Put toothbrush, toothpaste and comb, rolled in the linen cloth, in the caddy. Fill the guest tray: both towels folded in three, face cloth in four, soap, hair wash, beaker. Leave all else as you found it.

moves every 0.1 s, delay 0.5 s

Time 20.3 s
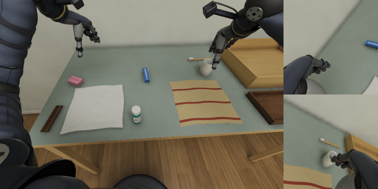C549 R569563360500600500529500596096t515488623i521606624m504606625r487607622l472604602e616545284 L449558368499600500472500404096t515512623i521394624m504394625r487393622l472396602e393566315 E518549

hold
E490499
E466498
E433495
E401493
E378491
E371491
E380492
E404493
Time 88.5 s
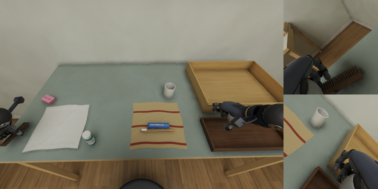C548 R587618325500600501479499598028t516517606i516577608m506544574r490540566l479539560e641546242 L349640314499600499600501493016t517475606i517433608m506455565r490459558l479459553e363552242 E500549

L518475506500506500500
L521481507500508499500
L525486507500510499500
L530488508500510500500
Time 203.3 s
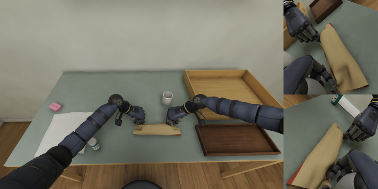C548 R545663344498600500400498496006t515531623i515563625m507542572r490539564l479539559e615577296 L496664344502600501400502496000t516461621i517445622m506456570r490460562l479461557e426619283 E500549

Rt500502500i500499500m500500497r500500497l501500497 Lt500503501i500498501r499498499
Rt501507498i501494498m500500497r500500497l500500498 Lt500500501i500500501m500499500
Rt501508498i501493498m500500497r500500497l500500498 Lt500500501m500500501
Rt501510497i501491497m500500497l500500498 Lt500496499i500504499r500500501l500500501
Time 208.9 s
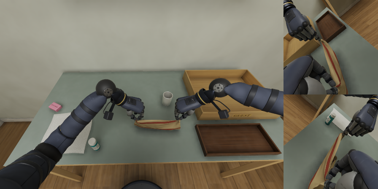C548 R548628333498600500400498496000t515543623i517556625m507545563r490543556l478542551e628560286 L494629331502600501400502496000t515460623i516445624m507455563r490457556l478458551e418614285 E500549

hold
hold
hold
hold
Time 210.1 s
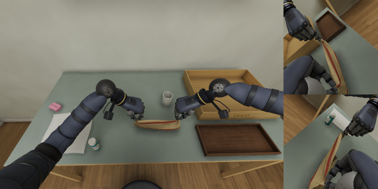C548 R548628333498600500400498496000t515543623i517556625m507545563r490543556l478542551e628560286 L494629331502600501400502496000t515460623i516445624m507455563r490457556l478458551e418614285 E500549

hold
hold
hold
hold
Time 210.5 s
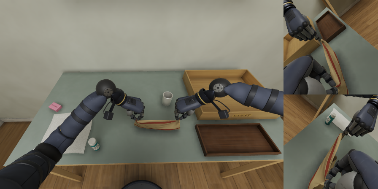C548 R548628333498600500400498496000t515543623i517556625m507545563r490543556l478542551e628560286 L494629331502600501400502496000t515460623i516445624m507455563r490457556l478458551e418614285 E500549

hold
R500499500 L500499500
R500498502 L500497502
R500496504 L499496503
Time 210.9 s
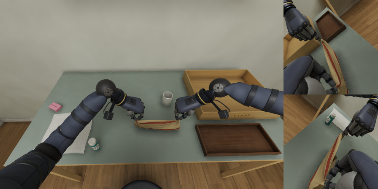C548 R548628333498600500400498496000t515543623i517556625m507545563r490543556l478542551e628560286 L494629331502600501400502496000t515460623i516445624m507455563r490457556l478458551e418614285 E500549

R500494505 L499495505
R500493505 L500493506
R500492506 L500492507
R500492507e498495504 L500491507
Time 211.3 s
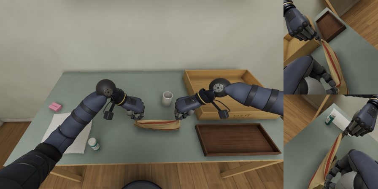C548 R548628334498600500400498496000t515543623i517556625m507545563r490543556l478542551e628560286 L494628332502600501400502496000t515460623i516445624m507455563r490457556l478458551e418614285 E500549

R500491507e498494504 L500492507
R500491506 L499491506
R500492505 L499491505
R500492505 L499492504
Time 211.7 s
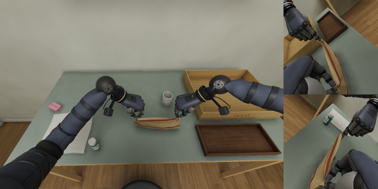C548 R548626336498600500400498496000t515543623i517556625m507545563r490543556l478542551e628560286 L494626334502600501400502496000t515460623i516445624m507455563r490457556l478458551e419613287 E500549

R501493505 L500493504
R501494503 L500495503
R500496501 L499496502
L499498501
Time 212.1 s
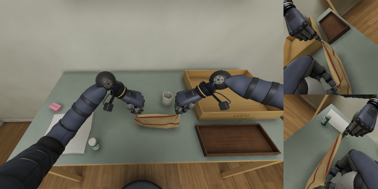C548 R548622338498600500400498496000t515543623i517556625m507545563r490543556l478542551e627558288 L494623336502600501400502496000t515460623i516445624m507455563r490457556l478458551e419611290 E500549

hold
hold
hold
hold
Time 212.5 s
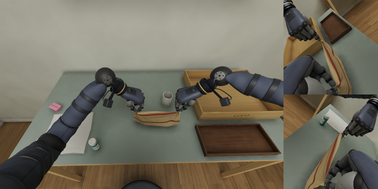C548 R548620340498600500400498496000t515543623i517556625m507545563r490543556l478542551e626558289 L494620338502600501400502496000t515460623i516445624m507455563r490457556l478458551e420609292 E500549

hold
R500501497 L499501497
R500502493 L499502493
R501504488 L500504489
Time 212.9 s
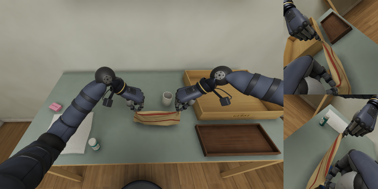C548 R548619340498600500400498496000t515543623i517556625m507545563r490543556l478542551e626558289 L494620338502600501400502496000t515460623i516445624m507455563r490457556l478458551e420609292 E500549

R501506484 L500505485
R500508480 L500508481
R500510479 L499511480e496512484
R501511478 L499513479e496512483
R501512479 L500513479
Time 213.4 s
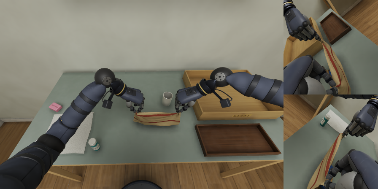C548 R548620337498600500400498497000t515543623i517556625m507545563r490543556l478542551e628558287 L494621336502600501400502496000t515460623i516445624m507455563r490457556l478458551e419610290 E500549

R500514479i502484493e504501491 L500513480
R499516479e504500492 L500514480
R500517480 L499515480
R501517481i503484494 L498516480
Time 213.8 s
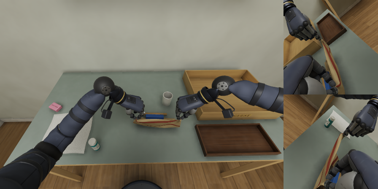C548 R548624329498600500400498497000t515543623i517556625m507545563r490543556l478542551e630559282 L494625327502600501400502496000t515460623i516445624m507455563r490457556l478458551e417614284 E500549

R501517481 L499517481
R500518483 L499519482
R500519484 L499519483
R501520485 L499520484
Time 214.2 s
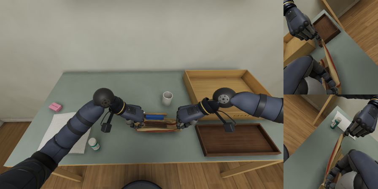C548 R548631320498600500400498496000t515542623i516556625m507545563r490543556l478542551e632559278 L494631318502600501400502496000t515460623i516445624m507455563r490457556l478458551e415618277 E500549

R501520485 L499521486
R501520486 L499521486
R501518488 L499518488
R501515491 L500515491
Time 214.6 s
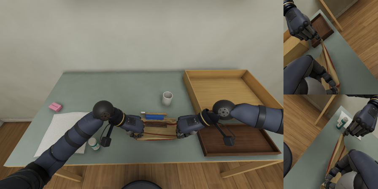C548 R548639312498600500400498496000t515542623i517556625m507545563r490543556l478542551e633561276 L494639311502600501400502496000t515460623i516445624m507455563r490457556l478458551e412620268 E500549

R500512494 L499512494
R500508497 L499509496
R500504499 L499505498
hold
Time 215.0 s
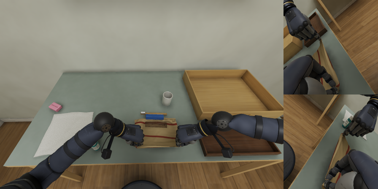C548 R548646307498600500400498496000t515542623i517556625m507545563r490543556l478542551e634564274 L494647305502600500400502496000t515460623i516445624m507455563r490457556l478458551e410622262 E500549

R501500500
R501500500
hold
R501501499 L499501500
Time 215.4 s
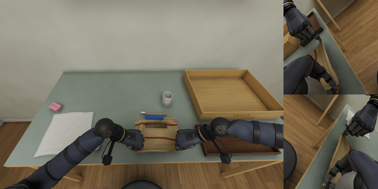C548 R548651304498600500400498496000t515542623i517556625m507545563r490543556l478542551e633566274 L494651302502600501400502496000t515460623i516445624m507455563r490457556l478458551e410623257 E500549

R501503498 L499503498
R501505496 L499505496
R501506495 L499506495
R501508494 L499508494
R501510494 L499510493
R501510494 L499511494
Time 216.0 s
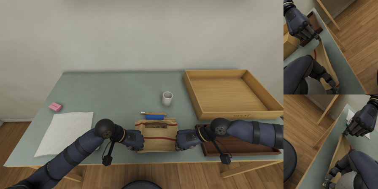C548 R548651304498600500400498496000t515542623i517556625m507545563r490543556l478542551e633566274 L494652302502600501400502496000t515460623i516445624m507455563r490457556l478458551e409623257 E500549

R501511494 L499510494
R502511495e499500503 L498511494
R502511495e498501504 L498512494
R501510497e498504502 L498511496
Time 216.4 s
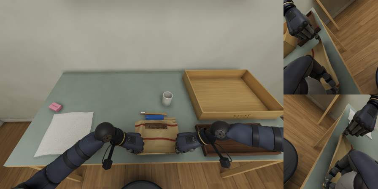C548 R548655301498600500400498496000t515542623i517556625m507545563r490543556l478542551e633567273 L494655299502600501400502496000t515460623i516445624m507455563r490457556l478458551e409623254 E500549

R501509498 L498509497
R501506499 L498506498
R502504499 L498505498
hold
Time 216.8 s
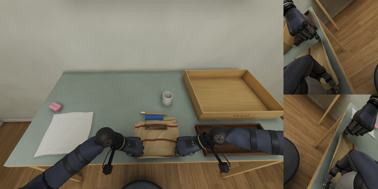C548 R549659299498600500400498497000t515543623i517557625m507545563r490543556l478542551e633568274 L494659297502600501400502496000t515460623i516445625m507455563r490457556l478458551e408623251 E500549

hold
R501501500
hold
hold
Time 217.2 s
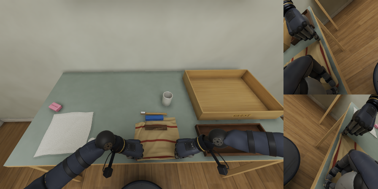C548 R549662298498600500400498496000t515543623i517557625m507545563r490543556l478542551e632569274 L494663296502600501400502496000t515460623i516445625m507455563r490457556l478458551e408623249 E500549

Rt501504498i501491496m500500502r500499502l500499501 Lt501495498i501507497m500500502r500501502l501501501
Rt500490501i499505499m500499507r500499504l501498503 Lt500508501i500494500m500501504r500501504l501502505
Rt500480502i499514500r500497507l501498507 Lt500518502i499485501m500502509r500502508
Rt500478502i499517501m499499508r500498508l501499504 Lt500519502i499482502m500501505
Rt500486501i499512501r500499505 Li499484501r500501505l500500502
Rt500495500i499504500l500500502 Li499493500m500500502l500500502
Rm500500502r500500501l500499502 Lm500500504r500500502
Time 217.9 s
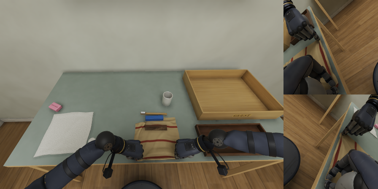C548 R549662298498600500400498496000t515542623i516557625m507545564r490542557l478541552e632569274 L494663295502600501400502496000t515460623i516444625m507455564r490458557l478459552e408623249 E500549

Rl500500502 Li500502500l500500502
Rl500500502
Li500502500l501500501
hold
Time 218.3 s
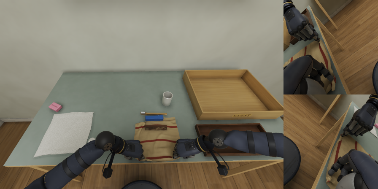C548 R549662298498600500400498496022t515521625i515573626m506543573r490540565l479540557e632569274 L494663295502600501400502496022t515478625i515426626m507456570r490460565l478460557e408623249 E500549

Li500501500l501501501
hold
hold
R501498499 L500498499
R501496498 L500496498
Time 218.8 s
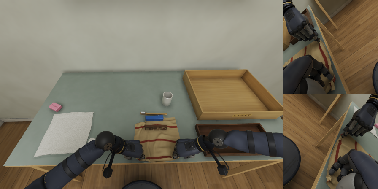C548 R549662298498600500400498496022t515521624i515573625m506543574r490540566l478539560e632569274 L494663296502600501400502496022t515479625i515427626m507456574r490460566l479461560e408623249 E500549

R502494497 L499494497
R503492497 L498492497
R502490498500502500500 L497489498
R500488500500506500500 L496488499
R498486505500511499500 L495486503
R497485509500515499500 L494485506
R496486513500517500500 L493484509
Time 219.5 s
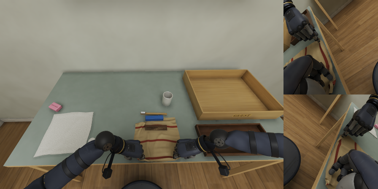C548 R550660297498600500400498496022t515521624i515573625m506543574r490540566l478539560e634568272 L493661295502600501400502496022t515479625i515427626m507456574r490460566l479461560e407623248 E500549

R495486517500517500500 L492484512
R494486520499517499500 L491485515
R493487522499517499500 L490486516
R492490523500517500500 L491487517
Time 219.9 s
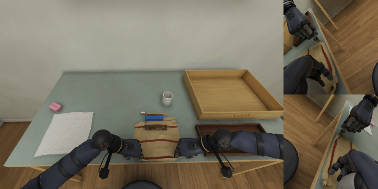C548 R550655298499600500400499508022t515521624i515573625m506543574r490540566l478539560e635565269 L492655295502600501400502496022t515479625i515427626m507456574r490460566l479461560e405622250 E500549

R492492523500517500500 L491488517e495493515
R493494521500517500500 L491490517
R492497520500517500500 L491493515
R491498520500517499500 L491494514
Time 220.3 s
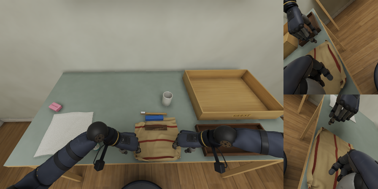C548 R548649306500600500406500533022t515521624i515573625m506543574r490540566l478539560e635566270 L488649300502600501400502496022t515479625i515427626m507456574r490460566l479461560e404620255 E500549

R490498520500517499500 L491493515
R489498520501518500500e489513515 L491494515
R488499520501518500500 L491495515
R487499520500517500500 L490495515
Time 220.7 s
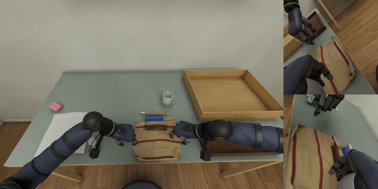C548 R544646315500600499417500556022t515521624i515573625m506543574r490540566l478539560e633570273 L484644308502600501400502496022t515479625i515427626m507456574r490460566l479461560e402617261 E500549

R486499520500517500500 L489495516
R486499520501517500500 L489496516
R486499520501517500500 L488496516
R485500521500517500500 L488495516
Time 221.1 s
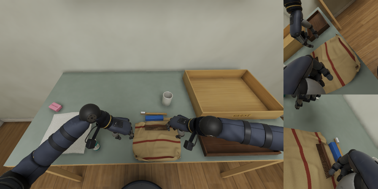C548 R540645324500600500434500575022t515521624i515573625m506543574r490540566l478539560e628576280 L480641314502600501400502496022t515479625i515427626m507456574r490460566l479461560e401615264 E500549

R483500522500516500500 L488496516
R483500523500516500500 L489497517
R483500522500517499500 L488498517
R485499520500515499500 L489499516
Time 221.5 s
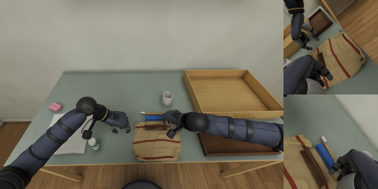C548 R534645332500600500456500590022t515521624i515573625m506543574r490540566l478539560e620584287 L475639321502600501400502496022t515479625i515427626m507456574r490460566l479461560e400613268 E500549

R487499516501512500500e477506515 L491500513
R491499511501509500500 L494499510
R494499507500506500500 L497499507
R497500504500503500500 L499500503
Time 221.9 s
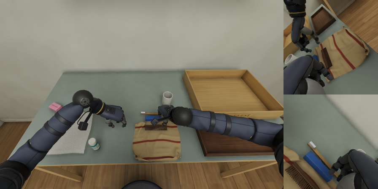C548 R526645342499600499479500598022t515521624i515573625m506543574r490540566l478539560e607591295 L470638328502600501400502496022t515479625i515427626m507456574r490460566l479461560e399611271 E500549

R499500501
hold
hold
hold
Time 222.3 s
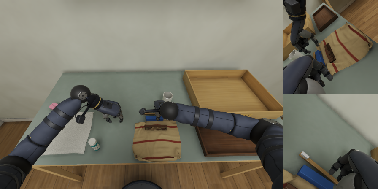C548 R521645348500600500496500600022t515521624i515573625m506543574r490540566l478539560e600593300 L466638333502600501400502496022t515479625i515427626m507456574r490460566l479461560e399610273 E500549

Rt500497501i500504501
Rt500487502i500515502
Rt500475500i500523500
Rt500472498i500525498
Rt500479497i500518497
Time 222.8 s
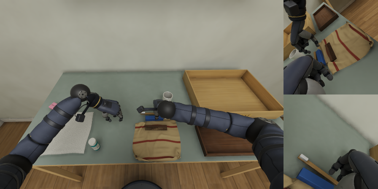C548 R521645349500600500498500600022t515521624i515573625m506543574r490540566l478539560e599593300 L466638334502600501400502496022t515479625i515427626m507456574r490460566l479461560e399610273 E500549

hold
hold
hold
R500502501t500503501i500498501
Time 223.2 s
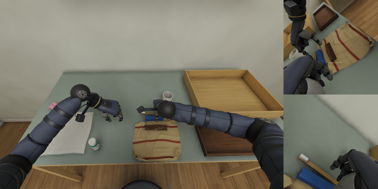C548 R521645349500600500498500600050t515503626i515592627m506543574r490540566l478539560e599593300 L466638334502600501400502496022t515479625i515427626m507456574r490460566l479461560e399610273 E500549

R500506502t500506502i500494502l501500499
R500510503500499500500t500507501i500497501
R499513505500498500500t500511500i500492500
R499516505500498500500t500511499i500491500
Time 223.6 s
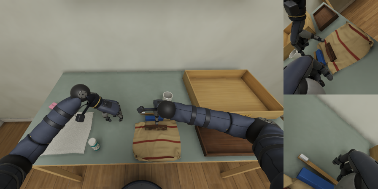C548 R521645349500600500498500600071t515488623i515604624m506543574r490540566l478539560e599593300 L466638334502600501400502496022t515479625i515427626m507456574r490460566l479461560e399610273 E500549

R500518505500498500500t500510495i500490496
R500519504t500510490i500490489l500500501
R500519503500499500500t500512484i501488483
R500518501t501510486i502490486
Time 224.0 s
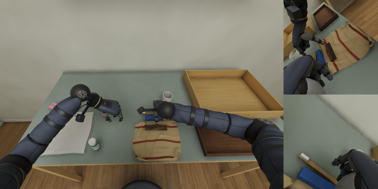C548 R521649350500600500496500600059t515496625i515598626m506543574r490540566l479539559e598595300 L466638334502600501400502496022t515479625i515427626m507456574r490460566l479461560e399610273 E500549

R500517501t500505495i500497497e498504499
R500515501t500503499i500499500m500500499r500501499l500500499e498503499
R500512501t500503499i500499499m500500501r500501500e498503498
R500509499
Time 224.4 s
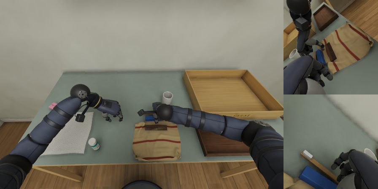C548 R520657352500600499494501600036t516512615i515581615m506543574r490540566l479539560e597597299 L466638334502600501400502496022t515479625i515427626m507456574r490460566l479461560e399610273 E500549

R500505499i500498498m500500501r500500501 L500500500
R500502500t500500499i500498499
Rt500503499i501494498m500500498r500500499l500500499
Rt500500499i500498500m500500499r499500500l500500501
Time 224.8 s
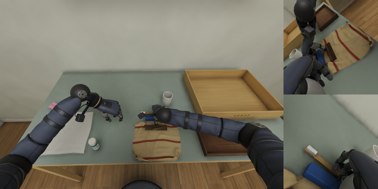C548 R521663352500600499494501600027t516518608i516576609m506543574r490540565l479539559e596599298 L466638334502600501400502496022t515479625i515427626m507456574r490460566l479461560e399610273 E500549

Rt501504499i501496499m500500498r500500498l500500499
Rt500502500i500497501m500500501r500500501l500500501
Rt500502501i500496501
Rt500503501i500496501
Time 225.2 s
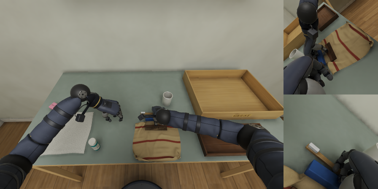C548 R520665352500600500494500600023t516520606i517573607m506543574r490540566l479539559e595600298 L466638334502600501400502496022t515479625i515427626m507456574r490460566l479461560e399610273 E500549

Rt501503500i501495500
Rt501504500i501495500
Rt501503500i501495500
Rt500499500i500499500
